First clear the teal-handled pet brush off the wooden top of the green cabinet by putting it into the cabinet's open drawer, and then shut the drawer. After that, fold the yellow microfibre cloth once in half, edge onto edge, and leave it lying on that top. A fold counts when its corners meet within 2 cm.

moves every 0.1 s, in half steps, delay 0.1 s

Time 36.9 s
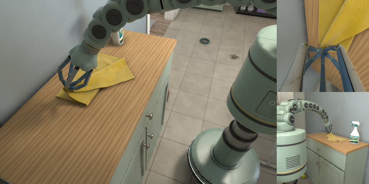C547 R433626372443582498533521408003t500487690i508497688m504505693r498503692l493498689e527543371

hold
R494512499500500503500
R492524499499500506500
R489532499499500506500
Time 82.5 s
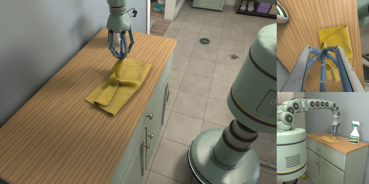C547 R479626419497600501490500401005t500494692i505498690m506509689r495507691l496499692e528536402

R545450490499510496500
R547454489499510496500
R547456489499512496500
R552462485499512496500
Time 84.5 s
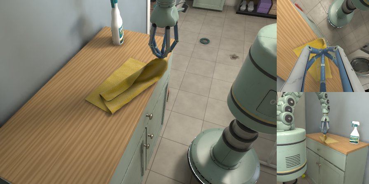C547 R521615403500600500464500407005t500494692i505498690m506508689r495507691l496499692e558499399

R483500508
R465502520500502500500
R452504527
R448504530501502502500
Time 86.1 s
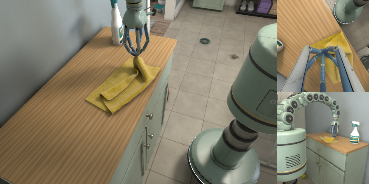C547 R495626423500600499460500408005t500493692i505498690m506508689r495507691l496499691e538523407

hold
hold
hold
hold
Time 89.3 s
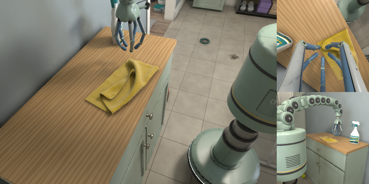C547 R487622428499600500460500408036t500476691i523493691m514520692r486519691l478493691e534528409

R469496423501496504500
R464504414499494506500
R465504411499494506500
R463504415500496507500
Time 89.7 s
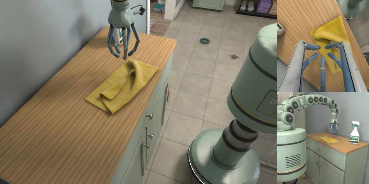C547 R481621411496600500464499407036t500476691i523493691m514520692r486519691l478493691e532525400

R463506415499496508500
R464504414499494508500
R464504414499494506500
R466506413499494506500
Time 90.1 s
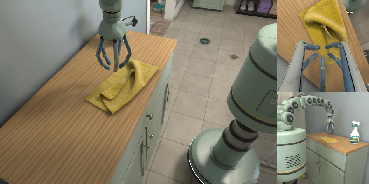C547 R472621393491600500467497406036t500476691i523493691m514520692r486519691l478493691e529527388

R465506416500494507500
R465504421499496508500
R470504428499496508500
R477504447
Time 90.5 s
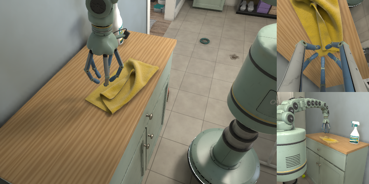C547 R465623375487599499471496405036t500476691i523493691m514520692r486519691l478493691e526532376

R483502465500498503500
R491504482500498503500
R498502494
hold
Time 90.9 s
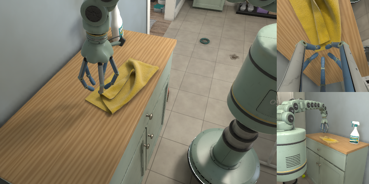C547 R462623368485599499472495404036t500476691i523493691m514520692r486519691l478493691e525536371

R500500500
R501502502t500497500i503499500m501502499r498502500l497499500
R502510509500496497500t500495500i505498500m503504499r497504500l495498500
R503522518502492493500t500495500m503504500
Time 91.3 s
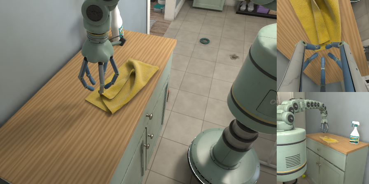C547 R462623369484599499473495404038t500475691i524492691m515520691r485521691l476492691e525535371

R504530522502490493500l497499500
R505526519501488494500
R505528519501488494500
R502526519502490493500e489562521
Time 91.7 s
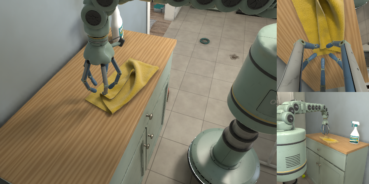C547 R463629373489599499480497402046t500471691i528491691m517524692r483523691l472491691e523542373

R505524514501492494500e492560519
R506528511500496497500e497532512
R505526506500498497500e498522504
R501520504e496528501
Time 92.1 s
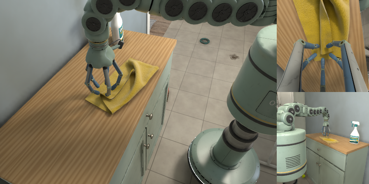C547 R465635376493600500485499401046t500471691i528491691m517524692r483523691l472491691e522552377

R497522500e496520498
R500524500
R500514500
hold
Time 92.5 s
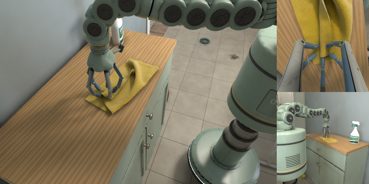C547 R465639376493600500485499401046t500471691i528491691m517524692r483523691l472491691e521556377

hold
hold
hold
R498500501501500502500t500503500i498501500m498497500r501498500l502501500
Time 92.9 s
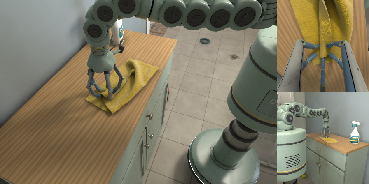C547 R465639376493600500485499401046t500471691i528491691m517524692r483523691l472491691e521557376

R497502500t500505500i496501500m497496500r503496500l505501500
Rm497496500
Rt500505500i496501500m497496500r503496500l505501500
R498500501500500503500t500505500i496501500m497496500r503496500l505501500
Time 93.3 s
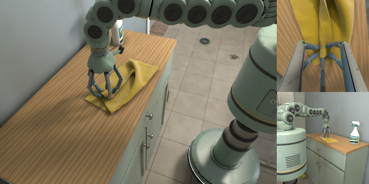C547 R464640376493600500485499401037t500475691i525492691m515520692r486520691l477492691e521555376

Rt500505500i496501500m497495500l505501500
Rt500505500i496501500m497495500r503496500l505501500
R499502498t500505500i496501500m497495500r503496500l505501500
Rt500505500i495502500m496495499l505501500
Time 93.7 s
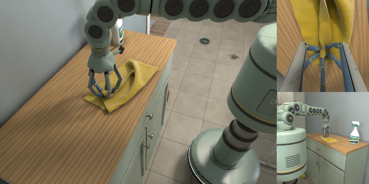C547 R464640376492600500485499401025t500482691i522493691m511516692r489515691l482494691e522552376

R500502500t500505500m496495499r503496500l505501500
R500502500t500505500i495502500m496495500r503496500l505502500
R500502500501500502500t500505500i495502500l505502500
R500502500t500505500i495502500m497496500r503496500l505502500
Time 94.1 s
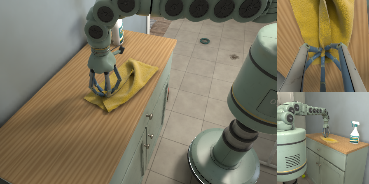C547 R464640376492600500485499401014t500488692i518494692m508511692r492511692l488496692e522552376

Rt500505500i494502500m496495500r503496500l506502500
Rt500506499i494502499m496494499r504495499l507502499
Rt500507499i493502499m495493499r504494499l508503499
Rt500508499i492503499m497496498r505493499l504501498
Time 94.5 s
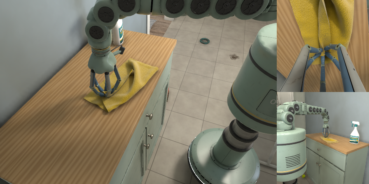C547 R464640376491600501485499401010t500491693i515495693m507510693r492510693l489496693e522550376

Rt500503499
Rt500507497i492503497m494492496r505493496l510503496
Rt500512494i484505493m489485493r510486492l518506493
Rt500518492i477507489m485479489r514480489l525508489
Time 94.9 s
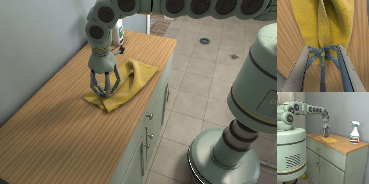C547 R464640376491600501485499401009t500492693i514495693m507509693r493510693l489496693e522550376

R502490499498498501500t500519492i476508489m484477488r515479488l527509488
R505478496500496503500
R511472494498496501500
R511470491498496501500
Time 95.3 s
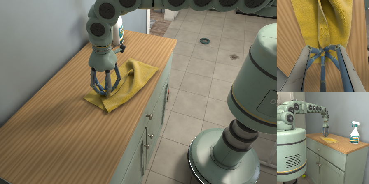C547 R465637375490600500487499401006t500493693i513496693m506508693r494509693l491497693e523546376

R515470491499494496500
R519468485501492492500
R522468483501492492500
R524472482501492492500
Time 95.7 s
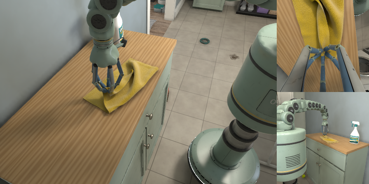C547 R469631373493600500492499400006t500493693i513496693m506508693r494509693l491497693e524538375

R529480478501490492500
R530490474500490493500
R532492476500490493500l525508488
R525492480501492494500
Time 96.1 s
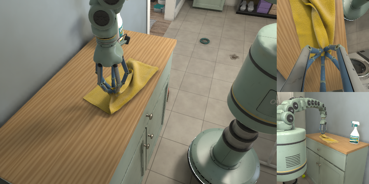C547 R476627368498600499498499400006t500493693i513496693m506508693r494509693l491497693e526532372

R513498487
hold
R500502500
R500500500499500498500
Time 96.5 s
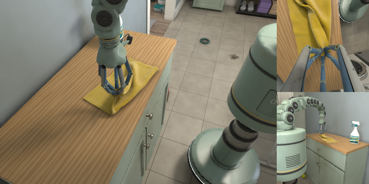C547 R478626366499600500501500400006t500493693i513496693m506508693r494509693l491497693e528529370

R500500500
hold
R497502500500498500500
R487504500500494503500
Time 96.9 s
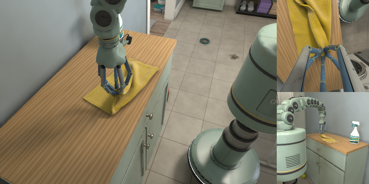C547 R478626366500600499501499400006t500493693i513496693m506508693r494509693l491497693e527530370

R473510501500492507500
R464512502500490510500
R463514501499488511500
R467518503499490511500
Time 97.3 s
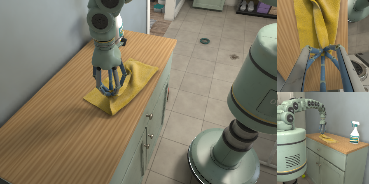C547 R472628366495600499508500400006t500493693i513496692m506508693r494509693l491497693e526534371

R467520503501490512500
R468518504501492512500
R471520505501492512500
R475522504500492513500
